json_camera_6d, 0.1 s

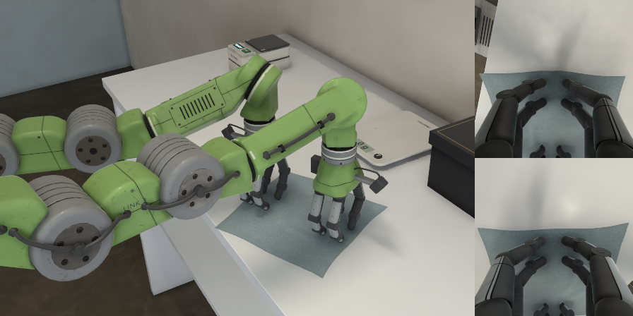R 184 125 1080, 7 85 52, -63 44 -64, 24, tips 18 -20 147, 18 20 147, -18 20 146, -18 -20 146. L 54 76 1178, 7 85 52, 63 -45 64, 24, tips 18 20 147, 18 -20 147, -18 -19 147, -18 20 146. Camera 1599, -7 -85 -52
{"right": {"position": [0.184, 0.125, 1.080], "rotation": [0.775, 0.283, -0.566, -0.629, 0.442, -0.640], "gripper": 0.024, "thumb": [0.018, -0.020, 0.147], "index": [0.018, 0.020, 0.147], "middle": [-0.018, 0.020, 0.146], "ring": [-0.018, -0.020, 0.146]}, "left": {"position": [0.054, 0.076, 1.178], "rotation": [-0.776, -0.281, 0.564, 0.627, -0.446, 0.639], "gripper": 0.024, "thumb": [0.018, 0.020, 0.147], "index": [0.018, -0.020, 0.147], "middle": [-0.018, -0.019, 0.147], "ring": [-0.018, 0.020, 0.146]}}

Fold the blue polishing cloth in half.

{"right": {"position": [0.183, 0.129, 1.081], "rotation": [0.775, 0.283, -0.565, -0.628, 0.443, -0.640], "gripper": 0.024, "thumb": [0.018, -0.020, 0.147], "index": [0.018, 0.020, 0.146], "middle": [-0.018, 0.020, 0.146], "ring": [-0.018, -0.020, 0.146]}, "left": {"position": [0.053, 0.080, 1.180], "rotation": [-0.776, -0.283, 0.564, 0.627, -0.446, 0.638], "gripper": 0.025, "thumb": [0.018, 0.020, 0.147], "index": [0.018, -0.020, 0.147], "middle": [-0.018, -0.020, 0.147], "ring": [-0.018, 0.021, 0.147]}}
